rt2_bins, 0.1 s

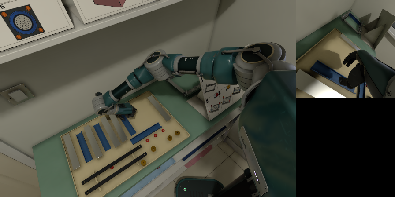R 500 -351 908, -1 0 -100, -81 -59 1, 40, tips 15 19 124, 23 75 125, 6 74 125, -10 40 66, -21 39 59. Base. Camera 302 147 1649, 9 -65 -76, -100 -5 -7

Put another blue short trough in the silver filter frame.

0 131 130 125 128 128 128 148 128 128 128 128 128 128 128 128 128 128 128 128 128 128 128 128 128 128
